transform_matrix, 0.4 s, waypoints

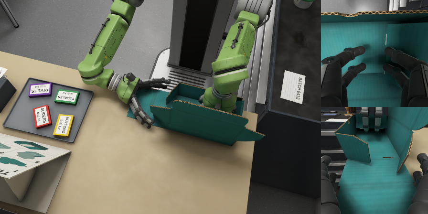R 533 -39 22, 8 96 -26, 100 -7 5, 126, tips 18 -85 140, 18 84 141, -18 85 140, -18 -84 140. L 537 148 48, -2 3 -100, 5 100 3, 34, tips 18 25 145, 18 -25 146, -18 -24 146, -18 25 145. Base. Camera 965 71 841, -45 -11 -88, -27 96 2
right matrix: -0.032 0.996 0.082 0.533 0.264 -0.071 0.962 -0.039 0.964 0.053 -0.261 0.022; gripper: 0.126; thumb: 0.018 -0.085 0.140; index: 0.018 0.084 0.141; middle: -0.018 0.085 0.140; ring: -0.018 -0.084 0.140
left matrix: -0.999 0.050 -0.015 0.537 0.049 0.998 0.030 0.148 0.017 0.029 -0.999 0.048; gripper: 0.034; thumb: 0.018 0.025 0.145; index: 0.018 -0.025 0.146; middle: -0.018 -0.024 0.146; ring: -0.018 0.025 0.145
base: 0.000 0.000 0.000

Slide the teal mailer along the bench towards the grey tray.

right matrix: -0.032 0.996 0.080 0.534 0.264 -0.069 0.962 -0.038 0.964 0.052 -0.261 0.023; index: 0.018 0.084 0.140; middle: -0.018 0.084 0.140; ring: -0.018 -0.085 0.140
left matrix: -0.999 0.052 0.002 0.538 0.052 0.999 0.001 0.148 -0.002 0.001 -1.000 0.047; gripper: 0.042; thumb: 0.018 0.028 0.147; index: 0.018 -0.029 0.147; middle: -0.018 -0.029 0.147; ring: -0.018 0.028 0.147
base: 0.001 0.000 0.000
